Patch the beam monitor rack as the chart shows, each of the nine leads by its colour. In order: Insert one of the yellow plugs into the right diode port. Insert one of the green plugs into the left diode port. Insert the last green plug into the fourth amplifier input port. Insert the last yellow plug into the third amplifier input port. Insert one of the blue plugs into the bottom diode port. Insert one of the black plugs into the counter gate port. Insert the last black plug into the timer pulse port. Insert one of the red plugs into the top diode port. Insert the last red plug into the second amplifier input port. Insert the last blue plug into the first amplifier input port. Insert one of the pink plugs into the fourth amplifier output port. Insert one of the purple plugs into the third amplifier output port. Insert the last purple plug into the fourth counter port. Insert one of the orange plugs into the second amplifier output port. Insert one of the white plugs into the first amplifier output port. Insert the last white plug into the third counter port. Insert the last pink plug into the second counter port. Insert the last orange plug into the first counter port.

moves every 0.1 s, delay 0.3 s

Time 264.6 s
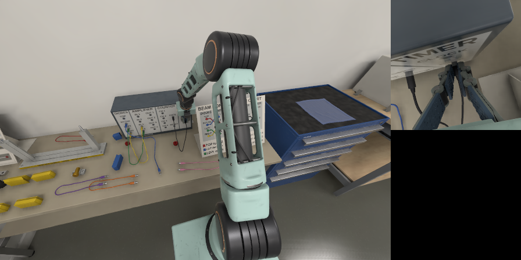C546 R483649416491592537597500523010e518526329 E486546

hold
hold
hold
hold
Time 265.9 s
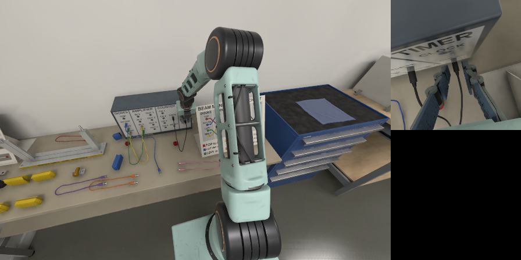C546 R483646413491592537597500523028e519523327 E486546

R477466478494525497500
R490479477495528499500
R511495473497530502500
R525508468499531503500
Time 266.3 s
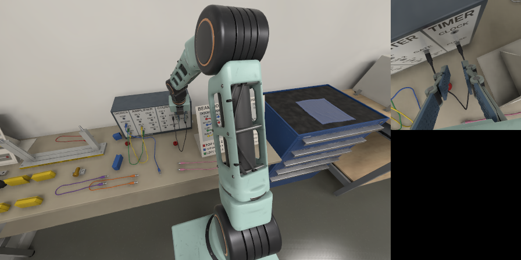C546 R476629401503594533600497502028e510514312 E486546

R527512468500530502500
R521510471499530502500e499495491
R518510473499530501500e499497494
R521511472499531501500
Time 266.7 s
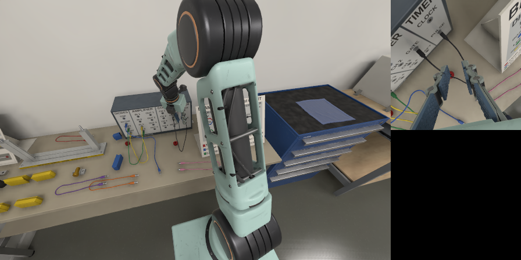C546 R481628391512596527593498464028e507511307 E486546

R522512471499531500500
R522512472498530500500
R521510472498529501500
R521508471499528501500
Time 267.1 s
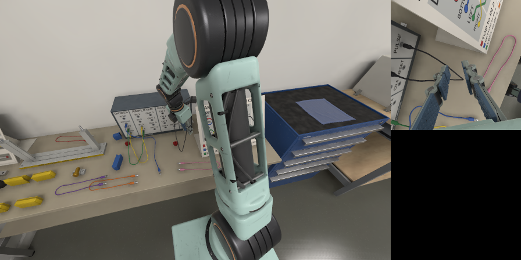C546 R490632378521596519568500426028e507510303 E486546

R517505475500522501500
R512503480500515501500
R507501490500508500500
R502500497
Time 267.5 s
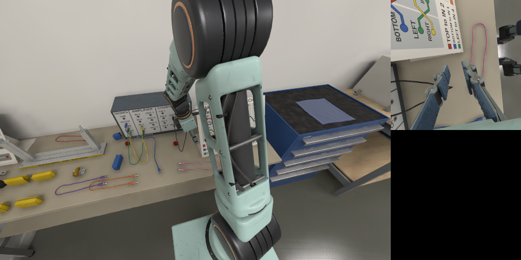C546 R501637364526596506526500403028e507508300 E486546

hold
R500500500
hold
B500501500
